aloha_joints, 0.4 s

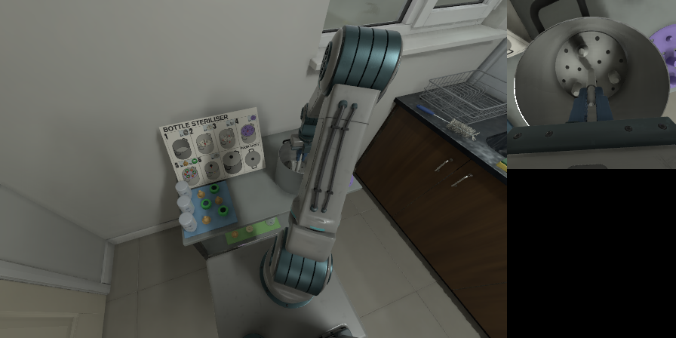R joints 35 30 5 115 -4 35 -13, 450 -235 152, 0 0 -100, -25 -97 0, 11. Torso joints 557. Base. Head -18 52. Camera -5 127 781, 58 -19 -79, -31 -95 0
[0.615, 0.521, 0.088, 2.005, -0.072, 0.617, -0.228, 0.10, 0.557, 0.000, 0.000, 0.000, -0.316, 0.915]

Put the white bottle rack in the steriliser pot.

[0.613, 0.544, 0.084, 2.008, -0.075, 0.592, -0.227, 0.00, 0.557, 0.000, 0.000, 0.000, -0.317, 0.915]
